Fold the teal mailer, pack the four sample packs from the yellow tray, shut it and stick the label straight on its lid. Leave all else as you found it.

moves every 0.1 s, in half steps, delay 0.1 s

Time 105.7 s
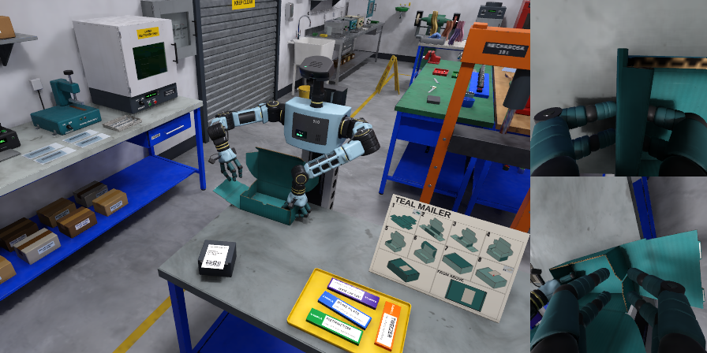C530 R469700590536590477439541568022t519481631i519519631m481519631r481481631e451667677 L538733561500600500411500546005t519513606i519492603m481491603r481512605e607646574

R435534612462474468500t500504500i500495500m500495500r500505500
R421540634456468459500t500504500i500495500m500495500r500505500
R419548634456468459500t500504500i500495500m500495500r500505500
R423558620459472464500t500504500
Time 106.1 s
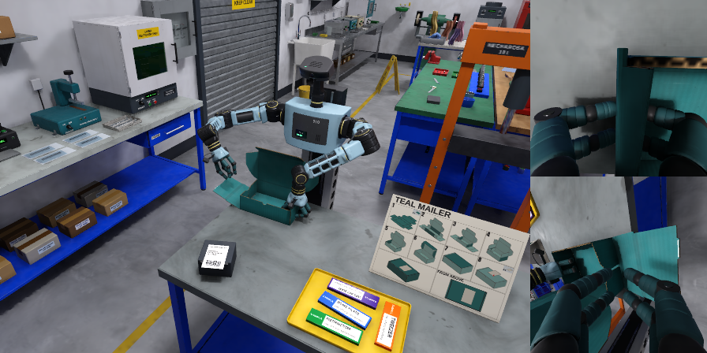C530 R459705607555577467440564549011t519486631i519513631m481513631r481487631e448673701 L538733561500600500411500546006t519513606i519492604m481491604r481512605e607646574

R431574597470478473500t500503499i500494498m500494498r500507498
R441588570480486483500t500512495i500481491m500481491r500519491 Lm500503499
R457580542t500504498i500493497m500493497r500507497
R479554521t500508497i500487494m500486493r500514493
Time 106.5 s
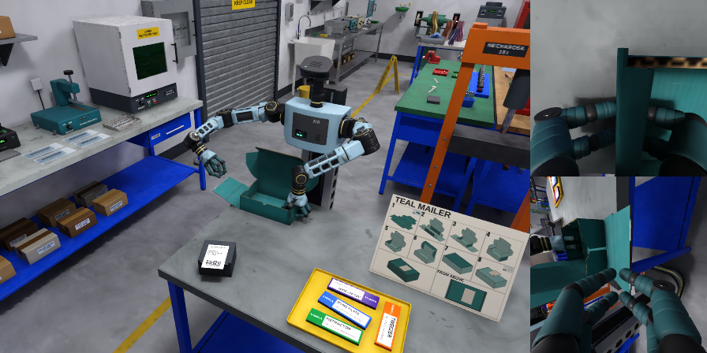C530 R448717622570561462447579530000t519493629i519504629m481506629r481495629e449677708 L538733561500600500411500546006t519513606i519492604m481491604r481512605e607646574

R493526509t500497502i500506503m500504502r500496502
hold
Ri500505502r500496501
hold
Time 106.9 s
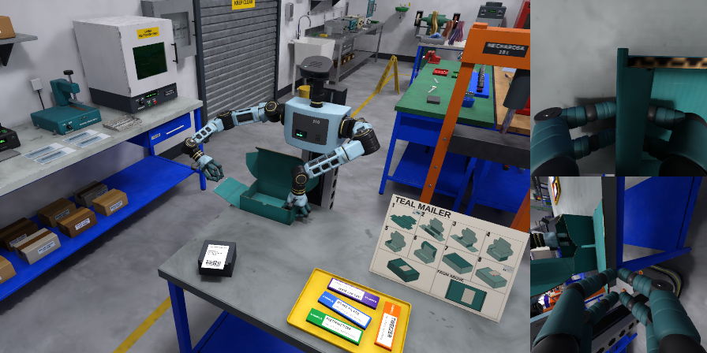C530 R446721624570560462447580529002t519490631i519508631m481509631r481492631e449678708 L538733561500600500411500546006t519513606i519492604m481491603r481512605e607646574

R502504500500500500500
R505528497497498495500 Lr500497500
R507554493494498489500
R516558488494498487500
